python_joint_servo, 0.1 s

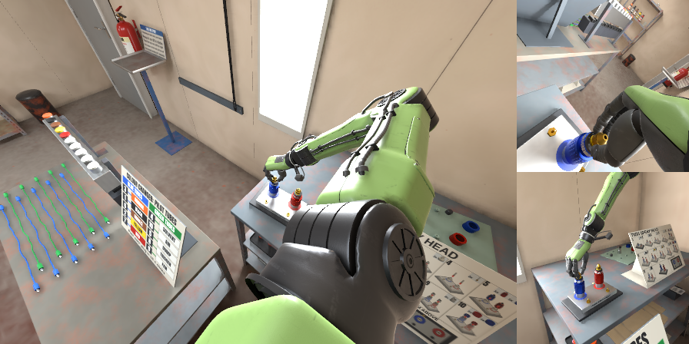R joints -52 88 92 3 71, 363 -508 986, 5 -11 -99, 96 28 2, 17, tips 15 26 124, 24 57 126, 6 60 125, -10 40 66. Torso joints 889. Base. Head -52 50. Camera 98 -61 1640, 39 -51 -77, -79 -61 0
arm.servo_j([-0.900, 1.541, 1.598, 0.055, 1.247])
arm.gripper.move(0.017)
arm.move_thumb(0.015, 0.026, 0.124)
arm.move_index(0.024, 0.057, 0.126)
arm.move_middle(0.006, 0.060, 0.125)
arm.move_ring(-0.010, 0.040, 0.066)
torso.move(0.889)
base.move(0.000, 0.000, 0.000)
head.move(-0.909, 0.873)

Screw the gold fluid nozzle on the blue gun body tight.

arm.servo_j([-0.905, 1.545, 1.600, 0.030, 1.355])
arm.gripper.move(0.000)
arm.move_thumb(0.017, 0.052, 0.116)
arm.move_index(0.021, 0.046, 0.121)
arm.move_middle(0.005, 0.048, 0.120)
arm.move_ring(-0.010, 0.040, 0.063)
